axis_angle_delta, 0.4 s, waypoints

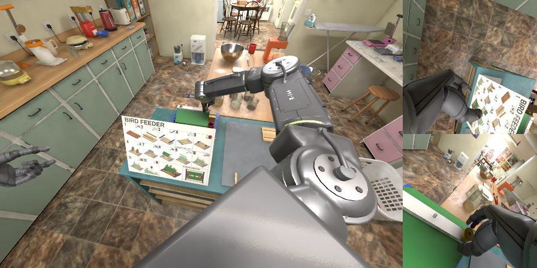R 587 -405 168, -1 0 -100, 58 -81 0, 42, tips 13 12 105, 20 67 106, 5 67 106, -8 34 55, -18 33 50. L 505 202 355, 22 -89 -40, 2 -41 91, 25, tips 13 -13 105, 13 -66 106, 6 -37 62, -8 -34 56, -18 -33 50. Base. Head -35 52. Camera 116 -43 684, 50 -35 -79, -57 -82 0

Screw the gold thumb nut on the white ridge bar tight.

right position: -0.2 0.1 0.0; rotation: 0.01 0.00 1.00 47.6; gripper: 4.2; thumb: 0.1 -0.1 0.0; index: 0.0 0.0 0.0; middle: 0.0 0.0 0.0; little: 0.0 0.0 0.0
left position: 0.0 -0.1 0.0; rotation: 0.77 -0.52 0.37 0.1; gripper: 2.5; thumb: 0.0 0.0 0.0; index: 0.0 0.0 0.0; middle: 0.0 0.0 0.0; ring: 0.0 0.0 -0.1; little: 0.0 0.0 0.0
base: 0.0 0.0 0.0
head: 0.2 0.0
